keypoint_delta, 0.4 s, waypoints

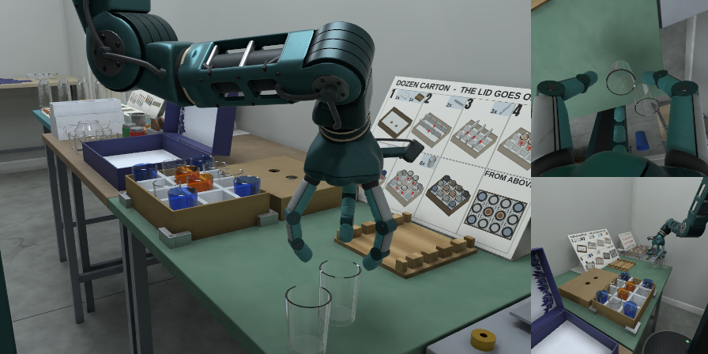R 96 261 580, 1 100 1, -30 1 -95, 74, tips 0 -45 152, 39 23 152, -39 23 153. Base. Camera 363, 0 28 96, 100 0 0

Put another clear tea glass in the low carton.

R501529497499501495501500504t500500500i500500500m500500500 B500500500
